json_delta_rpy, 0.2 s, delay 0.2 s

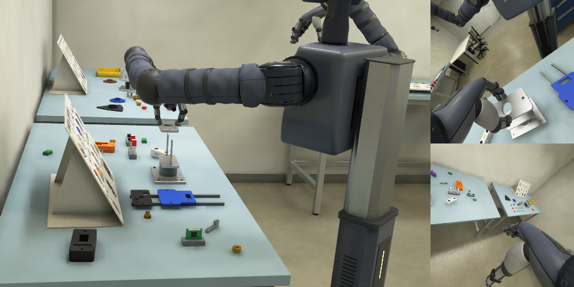R 376 -458 1293, 0 0 -100, 100 0 0, 96, tips 15 -12 123, 21 106 124, 4 106 125, -13 107 122, -28 104 102. L 543 79 1044, -2 -2 -100, 65 76 -3, 39, tips 14 -19 124, 24 -71 125, 6 -74 126, -10 -43 56, -22 -41 51. Base. Camera -668 1478 1490, 57 -78 -27, -79 -61 8

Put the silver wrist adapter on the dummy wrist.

{"left": {"position": {"x": 2.4, "y": -3.8, "z": -10.2}, "rotation": {"roll": 0.1, "pitch": 0.0, "yaw": 0.0}, "grip": 0.26}}
